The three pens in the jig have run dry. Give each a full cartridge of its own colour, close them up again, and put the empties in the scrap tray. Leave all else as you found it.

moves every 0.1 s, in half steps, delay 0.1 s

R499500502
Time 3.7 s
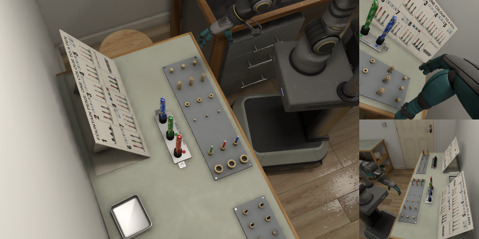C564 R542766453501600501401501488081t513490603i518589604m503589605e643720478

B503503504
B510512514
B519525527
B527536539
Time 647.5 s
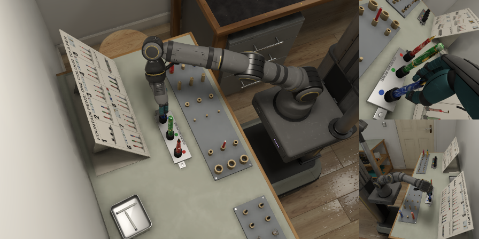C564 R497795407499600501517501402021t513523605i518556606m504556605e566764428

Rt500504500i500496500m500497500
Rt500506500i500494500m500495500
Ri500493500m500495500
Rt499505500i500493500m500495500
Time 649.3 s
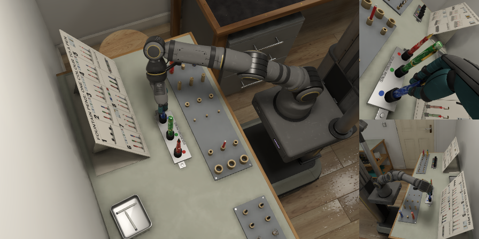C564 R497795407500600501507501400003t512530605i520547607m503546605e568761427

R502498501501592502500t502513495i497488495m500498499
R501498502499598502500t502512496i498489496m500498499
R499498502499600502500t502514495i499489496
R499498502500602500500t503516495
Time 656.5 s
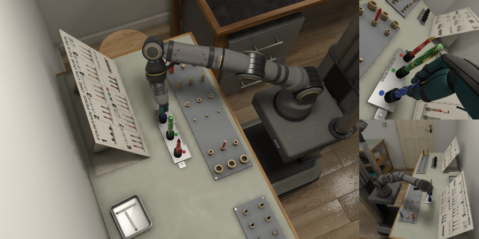C564 R498794406499600501517501401008t513529605i518549606m503549605e567762427

hold
Rt501510497i500494498m500499499
Rt501515496i499490497m500499498
hold
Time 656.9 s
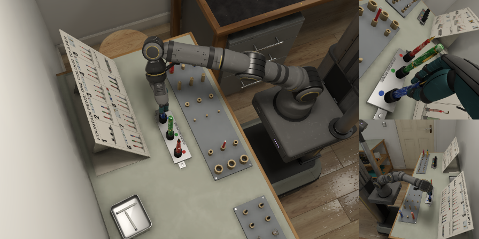C564 R498794406499600501517501401006t513528605i518548605m503546606e567762427

Rm501497498
hold
R500500500500502500500t501513496i499490497
R500500500500514500500t501514496
R500500500500532500500t501514495m500496498
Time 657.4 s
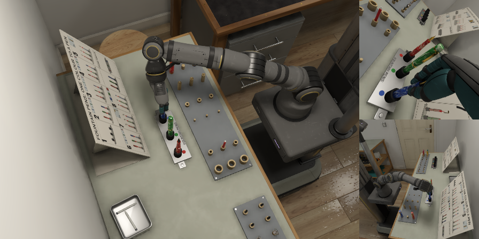C564 R498794406499600501516501401005t513530605i517547606m504547605e567762427

R500500500500556500500
R500500500500578500500t502516495i500490496e576420465
R500500500500592500500
R500498500500598500500t502516494i499489496m500495498
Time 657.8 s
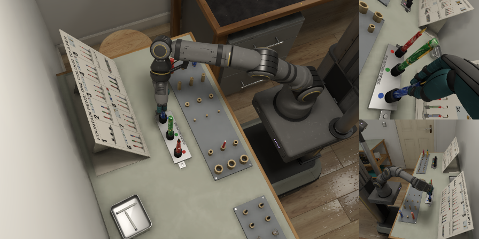C564 R498794406500600501486501401004t513530605i518546606m503547605e574753424

R499498502500602500500i499491496
R499500502500602500500
R499500502501602502500
R499500502501600502500
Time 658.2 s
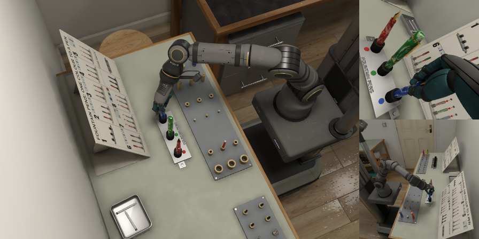C564 R498794406501600501436502423003t512531605i519545605m503547605e588743419

R498500501501600502500e564478469
R498500499500600500500
R498500499500602500500
R498500499500602500500e530520421
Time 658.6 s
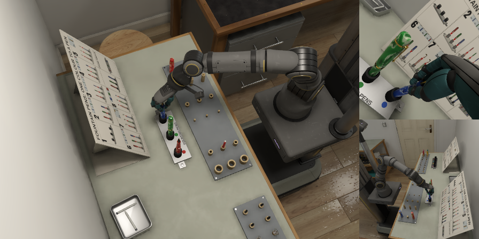C564 R499795406502600501405502467003t512531604i519546605m503548605e598738415

R498500499501602502500
R498498499501602502500
R498498499501602502500
R498498501502602501500
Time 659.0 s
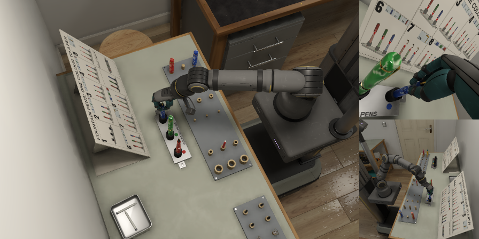C564 R499795406502600501402502522002t512532604i519546605m503547605e602742402

R498498501502602501500
R498500501502602501500
R499500502502602501500t504514495m501494497
R499500504502600501500
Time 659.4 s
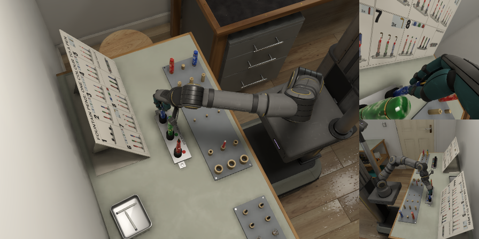C564 R498794405502600500428501570002t512532604i519546605m503548605e597754390

R499500504502586501500
R499500502500570500500
R499498502500544500500
hold
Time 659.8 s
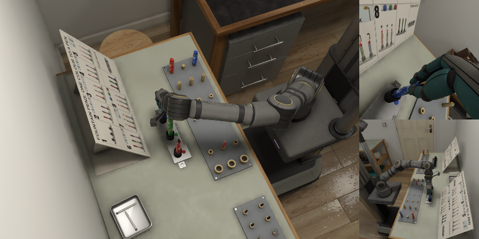C564 R498794405501600500467500594003t514531605i519546605m503547605e586764389

hold
R501498502
hold
hold
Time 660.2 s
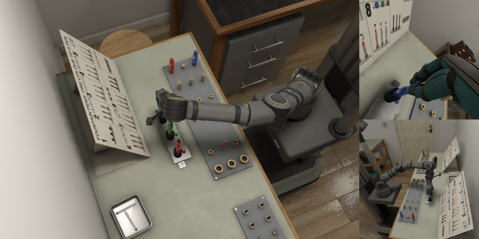C564 R498794405502600500473500596003t514531605i519546605m503547605e583766391

Rt501511497i498493498m500495498
Rt500504499i499498499m500498499
R499500502t500499500i500500499m500501500
Rt500499500i501501500m500502500
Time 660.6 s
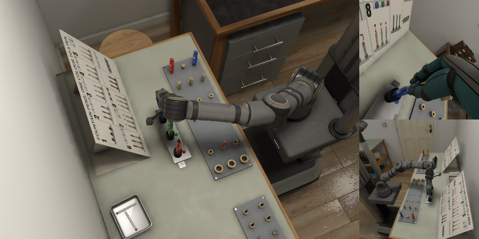C564 R498794405502600500473500596004t514531605i519547606m503547605e583766390

Rt500498500i500502500m500502500
Rt500498500i500502500m500503500
Rt500495500i500507500m500506500
Rt500493499i500509499m500507500
Rt500495500i499506500m500505500
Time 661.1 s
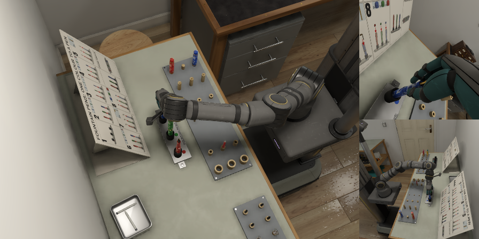C564 R498794405502600500473500596011t513527605i520550605m503552605e583766391

Rt499497500i498503500
hold
R500500500
R502500501500498500500
R502500501500482500500
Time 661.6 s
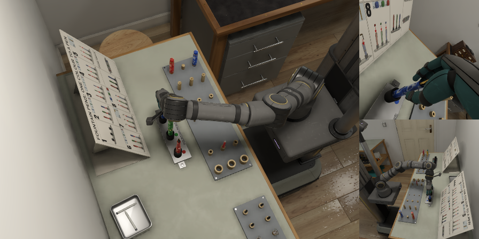C564 R498795405502600500473500596022t513522605i518557605m503556605e583766390

R501500502500460500500e542480479
R499498502498430499500
R499498502498404499500
R501498502500388500500
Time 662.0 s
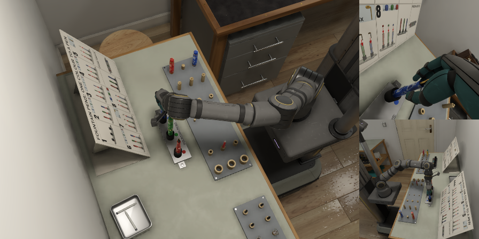C564 R498795405502600500457501590022t513522605i518557605m503556605e588763388

R504500501500380500500
R502502501499378502500e557404572
R502502501500376500500
R501502502499376502500
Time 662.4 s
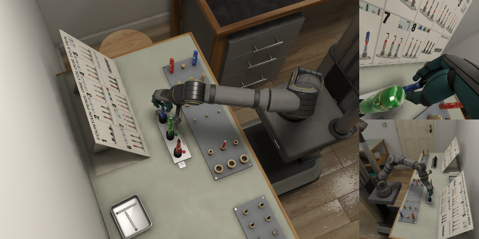C564 R498794406503600500412502548022t513522605i518557605m503556605e600750393

R502500501499376502500
R500494500499376502500
R500492500498376501500
R498492501497376503500e441510555
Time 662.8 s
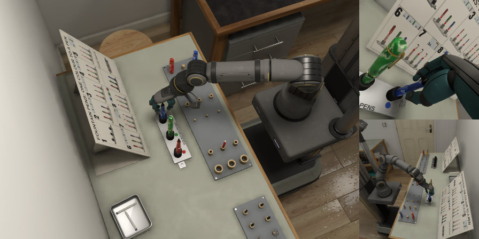C564 R499796406503600502402503483022t513522605i518557605m503556605e600739411

R499494504496374501500
R497496503496374501500
R497498503496374501500
R497500503496374499500
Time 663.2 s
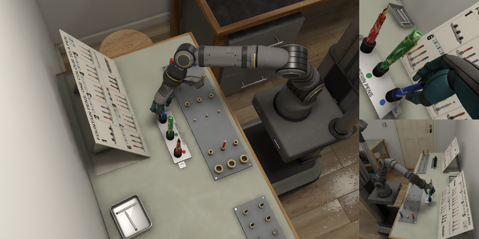C564 R498795406501600503434503425022t513522605i518557605m503556605e590741419

R499500504496378499500
R498502506497394497500
R500502506497416497500
R502504507499446498500
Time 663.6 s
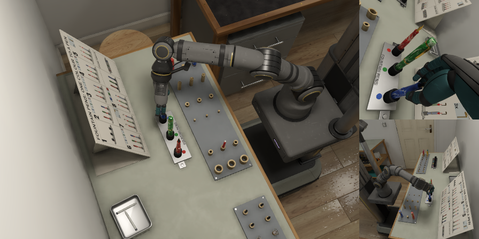C564 R497794406499600502493502400022t513522605i518557605m503557605e574754424

hold
hold
hold
hold
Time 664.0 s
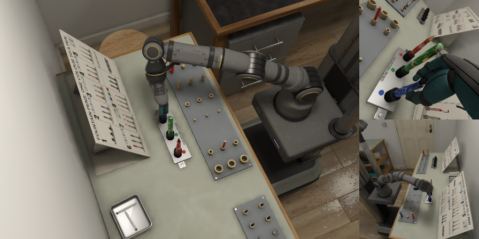C564 R498795406499600501516501401022t513522605i518557605m503557605e567762427

hold
Rt500505500i500497500m500497500
Rt500507500i500495500m500495500
Rt500507500i500495500m500495500
Rt500506500i500495500m500495500
